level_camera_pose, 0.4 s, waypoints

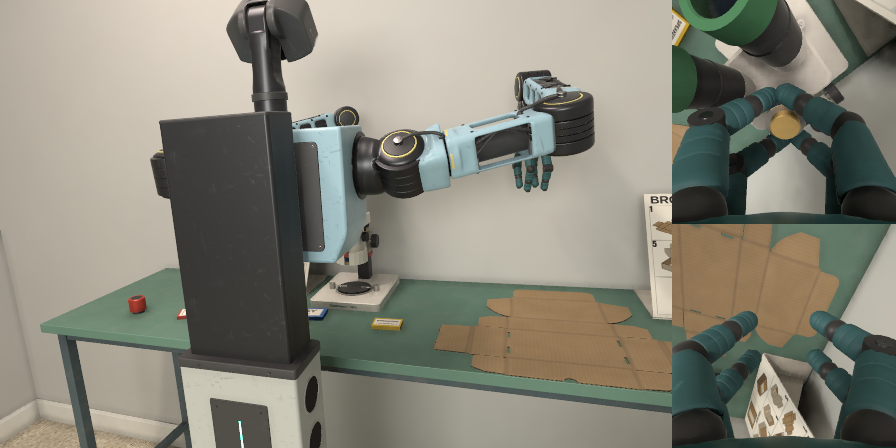R 447 164 1104, 0 100 0, 6 0 100, 40, tips 19 -28 131, 19 28 131, -19 28 131, -19 -28 131. L 29 203 1308, 1 100 1, -45 -1 89, 0, tips 23 1 128, 19 -12 131, -19 0 127, -19 10 131. Base. Camera 1262, -1 20 98, 100 7 0
R612541526500600500506500600040t500500500i500500500m500500500r500500500 L507551577501600501455499589000t500500500i500500500m500500500r500500500 B500500500

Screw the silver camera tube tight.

Ri500501500 L507550577501600501455499589030t497522504i500490500m500473504r500509500
